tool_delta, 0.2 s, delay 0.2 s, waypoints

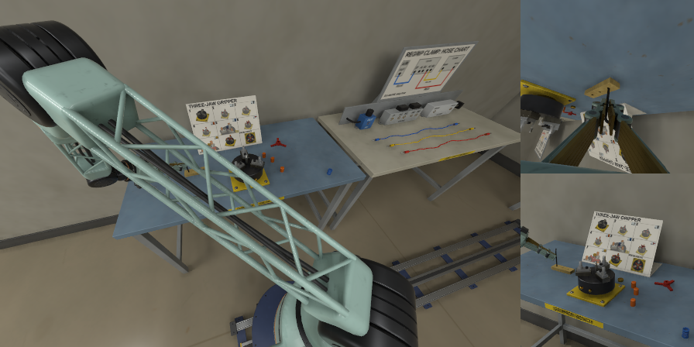R -421 664 648, 48 58 66, -81 0 59, 6. Camera 745, 0 74 67, 100 0 0

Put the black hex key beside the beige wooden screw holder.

R506499505499500500494
